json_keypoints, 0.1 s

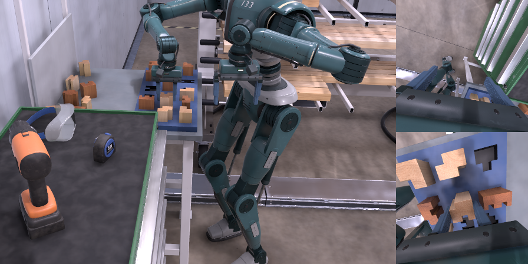R 371 -49 69, 1 1 -100, 91 -41 0, 47. L 300 340 233, 0 0 -100, 94 -34 0, 110. Base. Camera 915 1345 825, -38 -77 -52, -91 42 4
{"right": {"points": [370.6, -50.4, 188.7, 340.8, -35.5, 68.6, 401.9, -63.3, 68.8]}, "left": {"points": [300.4, 340.1, 353.3, 361.5, 317.6, 233.3, 239.5, 362.4, 233.2]}, "base": [0.0, 0.0, 0.000]}

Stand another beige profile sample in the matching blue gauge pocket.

{"right": {"points": [370.7, -50.3, 183.3, 342.9, -36.4, 63.2, 399.9, -62.4, 63.3]}, "left": {"points": [300.5, 339.9, 353.3, 361.6, 317.3, 233.4, 239.6, 362.1, 233.2]}}
